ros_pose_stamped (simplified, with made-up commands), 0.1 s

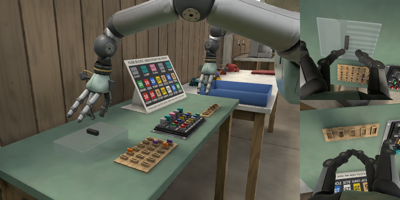R 416 -268 104, 2 12 -99, 18 98 12, 0, tips 0 -2 142, 23 87 141, 0 8 147, -23 78 145. L 717 308 120, 18 4 -98, -17 -98 -7, 26, tips 0 23 145, 23 -102 129, 0 -21 147, -23 -102 129. Base. Camera 262 951 373, 36 -90 -26, -93 -37 -1
right_pose: {position: {x: 0.4163, y: -0.2682, z: 0.1036}, orientation: {x: 0.088, y: 0.994, z: 0.060, w: 0.005}}
right_gripper: {position: 0.0000}
right_thumb: {thumb_x: 0.0000, thumb_y: -0.0023, thumb_z: 0.1425}
right_index: {index_x: 0.0230, index_y: 0.0868, index_z: 0.1414}
right_middle: {middle_x: 0.0000, middle_y: 0.0078, middle_z: 0.1469}
right_ring: {ring_x: -0.0230, ring_y: 0.0778, ring_z: 0.1453}
left_pose: {position: {x: 0.7169, y: 0.3084, z: 0.1196}, orientation: {x: -0.991, y: 0.091, z: -0.089, w: 0.029}}
left_gripper: {position: 0.0255}
left_thumb: {thumb_x: 0.0000, thumb_y: 0.0227, thumb_z: 0.1449}
left_index: {index_x: 0.0230, index_y: -0.1025, index_z: 0.1291}
left_middle: {middle_x: 0.0000, middle_y: -0.0205, middle_z: 0.1466}
left_ring: {ring_x: -0.0230, ring_y: -0.1023, ring_z: 0.1292}
base: {forward: 0.0000, left: 0.0000, turn_left: 0.000}

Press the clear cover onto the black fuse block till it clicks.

right_pose: {position: {x: 0.4164, y: -0.2683, z: 0.1037}, orientation: {x: 0.088, y: 0.994, z: 0.060, w: 0.005}}
right_thumb: {thumb_x: 0.0000, thumb_y: 0.0169, thumb_z: 0.1310}
right_index: {index_x: 0.0230, index_y: 0.0892, index_z: 0.1395}
right_middle: {middle_x: 0.0000, middle_y: -0.0275, middle_z: 0.1236}
right_ring: {ring_x: -0.0230, ring_y: 0.0784, ring_z: 0.1449}
left_pose: {position: {x: 0.7301, y: 0.3256, z: 0.1016}, orientation: {x: -0.991, y: 0.090, z: -0.092, w: 0.032}}
left_gripper: {position: 0.0260}
left_thumb: {thumb_x: 0.0000, thumb_y: 0.0224, thumb_z: 0.1449}
left_index: {index_x: 0.0230, index_y: -0.1026, index_z: 0.1290}
left_middle: {middle_x: 0.0000, middle_y: -0.0209, middle_z: 0.1467}
left_ring: {ring_x: -0.0230, ring_y: -0.1017, ring_z: 0.1295}
